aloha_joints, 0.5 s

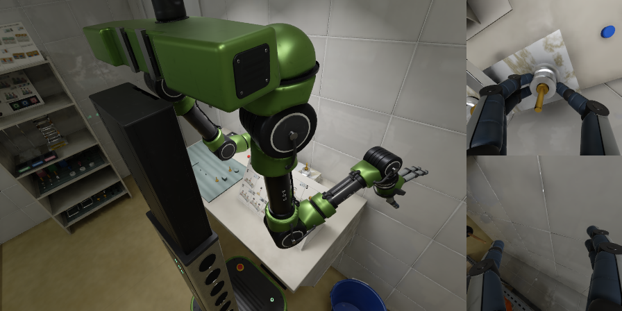R joints 24 -1 120 -6 -99 -5, 539 -436 294, 78 -37 -50, 51 -9 86, 126, tips 0 -75 146, 12 74 147, -12 74 147. L joints -7 18 73 -32 -77 -111, 601 199 104, -4 -9 -100, 52 85 -10, 33, tips 0 25 145, 12 -25 147, -12 -25 146. Torso joints 770. Base. Camera -224 -471 939, 48 63 -61, 73 -67 -12
[-0.126, 0.315, 1.271, -0.556, -1.338, -1.932, 0.26, 0.000, 0.025, 0.145, 0.012, -0.025, 0.147, -0.012, -0.025, 0.146, 0.411, -0.024, 2.100, -0.100, -1.725, -0.092, 1.00, 0.000, -0.075, 0.146, 0.012, 0.074, 0.147, -0.012, 0.074, 0.147, 0.770, 0.000, 0.000, 0.000]

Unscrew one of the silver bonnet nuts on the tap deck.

[-0.122, 0.477, 1.026, -0.516, -1.838, -1.031, 0.14, 0.000, 0.009, 0.140, 0.012, -0.013, 0.143, -0.012, -0.014, 0.144, 0.411, -0.024, 2.099, -0.100, -1.725, -0.093, 1.00, 0.000, -0.075, 0.146, 0.012, 0.074, 0.147, -0.012, 0.074, 0.147, 0.770, 0.000, 0.000, 0.000]
